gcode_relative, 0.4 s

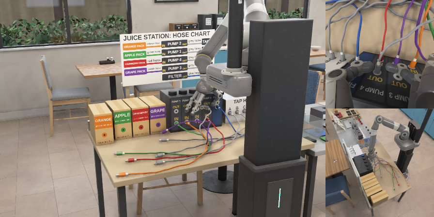R 563 -32 939, 5 -15 -99, -9 98 -16, 27, tips 0 -26 158, 30 122 160, 0 24 160, -30 125 156. Base. Camera -1181 764 1508, 92 -28 -29, -30 -96 -2

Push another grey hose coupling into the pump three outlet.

G91 G1 X-27.3 Y12.1 Z32.5 A0.5 B-0.3 C2.9 S21.5
M100 (thumb) 0.0 1.8 -0.9
M100 (index) 0.0 -2.0 2.0
M100 (middle) 0.0 -3.9 -2.1
M100 (ring) 0.0 -0.4 1.4
